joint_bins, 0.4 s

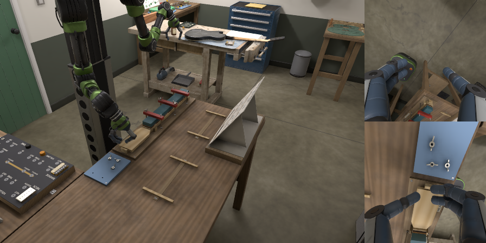R joints 31 -11 114 30 -76 132, 413 -354 968, 0 1 -100, -95 -30 0, 18, tips 0 -18 129, 12 17 130, -12 17 130. L joints 98 19 110 39 -108 131, 78 701 1147, 0 0 -100, 87 50 0, 71, tips 0 45 145, 12 -43 146, -12 -44 146. Torso joints 782. Base. Camera 1129 -1088 1787, -39 72 -57, 88 48 2

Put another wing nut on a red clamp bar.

152 144 89 125 155 129 37 128 128 129 128 129 129 128 128 129 128 128 128 128 128 128 144 128 128 128 128 128 128 128 128 128 128 128 128 128
